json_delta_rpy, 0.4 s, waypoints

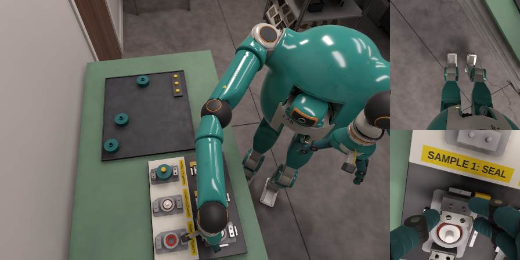R 631 -123 68, -1 -1 -100, -57 -82 1, 30, tips 0 -24 146, 12 21 146, -12 26 147. L 363 85 307, 0 0 -100, 0 -100 0, 126, tips 0 75 145, 12 -74 147, -12 -74 147. Base. Camera 779 -90 916, -47 -26 -85, -49 87 1

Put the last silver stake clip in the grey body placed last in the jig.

{"right": {"position": {"x": 5.1, "y": -6.2, "z": -7.4}, "rotation": {"roll": 0.4, "pitch": 0.2, "yaw": -0.6}, "grip": 0.21, "thumb": {"thumb_x": 0.0, "thumb_y": 2.1, "thumb_z": -0.2}, "index": {"index_x": 0.0, "index_y": -0.1, "index_z": 0.1}, "middle": {"middle_x": 0.0, "middle_y": -2.1, "middle_z": -1.1}}, "left": {"position": {"x": 0.1, "y": 0.2, "z": -0.1}}, "base": {"forward": 0.1, "left": 0.1, "turn_left": 0.0}}
